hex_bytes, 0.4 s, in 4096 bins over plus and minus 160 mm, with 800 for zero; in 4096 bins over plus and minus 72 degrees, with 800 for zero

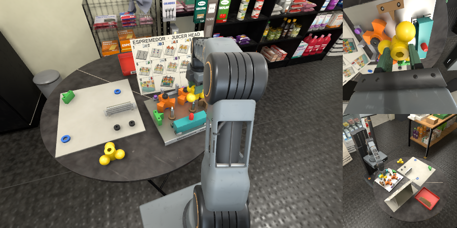R 109 482 580, 0 100 0, 42 0 -91, 40. Base. Head -20 49. Camera 665, 0 75 66, 100 0 0

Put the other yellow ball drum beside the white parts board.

5BA87E733800800800AEC800800800800800
